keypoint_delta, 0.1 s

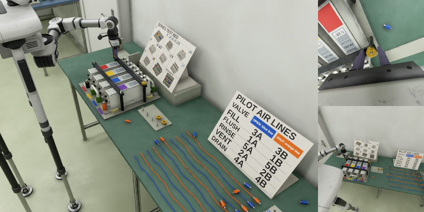R -286 929 1657, 0 100 0, -36 0 93, 37. Base. Camera 1082, 0 64 77, 100 -1 0

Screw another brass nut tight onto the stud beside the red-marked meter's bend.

R499500500524500518476500482 B500500500
